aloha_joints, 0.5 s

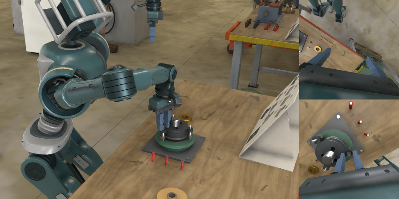R joints 124 42 -118 118 -69 76 112, 384 -158 104, 0 0 -100, -71 -71 0, 24. L joints -1 126 29 109 133 -99 33, 325 328 295, 0 0 -100, 0 100 0, 110. Torso joints 325. Base. Camera 371 -1418 822, -3 90 -44, 100 4 2
[-0.013, 2.200, 0.501, 1.903, 2.330, -1.736, 0.569, 1.00, 2.169, 0.726, -2.056, 2.061, -1.202, 1.320, 1.962, 0.22, 0.325, 0.000, 0.000, 0.000]

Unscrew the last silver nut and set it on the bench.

[-0.013, 2.200, 0.501, 1.903, 2.330, -1.736, 0.570, 1.00, 2.195, 0.715, -2.087, 2.062, -1.188, 1.299, 2.262, 0.22, 0.325, 0.000, 0.000, 0.000]
